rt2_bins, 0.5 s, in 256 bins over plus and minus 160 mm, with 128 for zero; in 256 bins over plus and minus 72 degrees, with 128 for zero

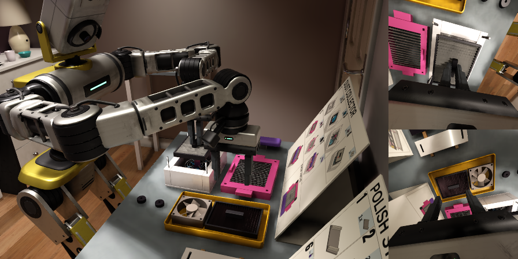R 541 -135 941, 0 0 -100, -100 -1 0, 58. L 381 52 917, 0 0 -100, -100 -2 0, 11. Base. Camera 710 -734 1351, -35 83 -43, 93 36 -6

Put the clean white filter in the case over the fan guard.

0 128 128 128 128 128 128 120 128 128 117 128 128 128 238 128 128 128
